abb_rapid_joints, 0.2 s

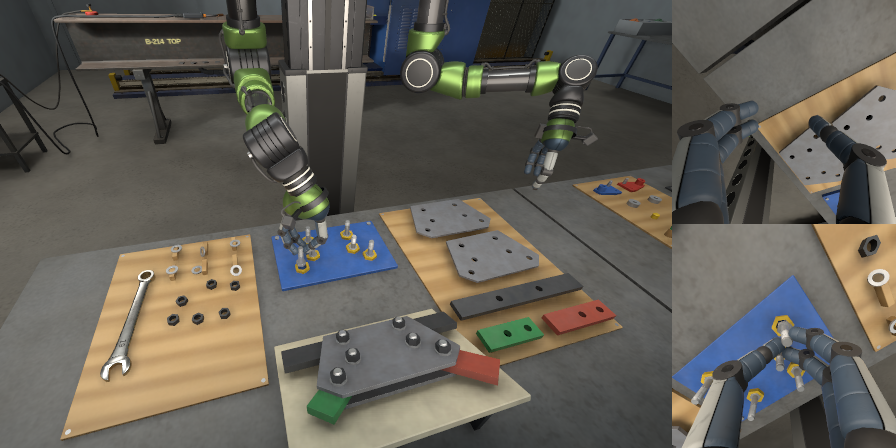R joints -1 -15 105 31 -68 116, 401 -173 67, 1 -8 -100, -53 -85 6, 0, tips 0 -8 145, 12 14 147, -12 5 145. L joints 51 -6 106 40 -96 99, 354 450 132, 0 0 -100, 82 -57 0, 55, tips 0 37 146, 12 -36 146, -12 -36 146. Torso joints 822. Base. Camera 890 -260 537, -74 24 -63, 28 96 4
T_ROB_R: MoveAbsJ [-1.3,-15.2,104.5,30.6,-68.2,115.8], vmax, fine, tool0;
T_ROB_R: g_MoveTo 0.0;
T_ROB_R: Set_thumb [0.0,-7.7,145.4];
T_ROB_R: Set_index [11.5,13.6,147.0];
T_ROB_R: Set_middle [-11.5,4.6,144.8];
T_ROB_L: MoveAbsJ [51.3,-5.5,105.9,39.9,-95.7,99.5], vmax, fine, tool0;
T_ROB_L: g_MoveTo 55.4;
T_ROB_L: Set_thumb [0.0,36.5,145.6];
T_ROB_L: Set_index [11.5,-35.9,146.4];
T_ROB_L: Set_middle [-11.5,-35.9,146.4];
Set_torso [822.1];
Set_base [0.0,0.0,0.0];

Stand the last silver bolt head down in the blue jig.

T_ROB_R: MoveAbsJ [-2.3,-15.7,103.8,28.4,-63.0,123.4], vmax, fine, tool0;
T_ROB_R: Set_thumb [0.0,-3.6,143.9];
T_ROB_R: Set_index [11.5,7.0,144.7];
T_ROB_R: Set_middle [-11.5,4.5,144.6];
T_ROB_L: g_MoveTo 55.0;
T_ROB_L: Set_thumb [0.0,36.5,145.7];
T_ROB_L: Set_index [11.5,-35.6,146.3];
T_ROB_L: Set_middle [-11.5,-35.6,146.3];
